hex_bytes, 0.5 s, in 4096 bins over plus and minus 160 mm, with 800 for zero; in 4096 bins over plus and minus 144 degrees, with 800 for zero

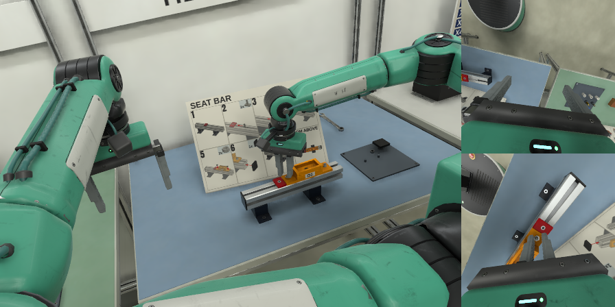R 70 546 725, -1 100 1, -89 -1 46, 16. L -227 341 446, 0 100 0, -93 0 -36, 110. Base. Camera 1520, -8 54 84, 99 15 0

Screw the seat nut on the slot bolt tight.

8037FF809802801471DA7800800800800800800000800800800
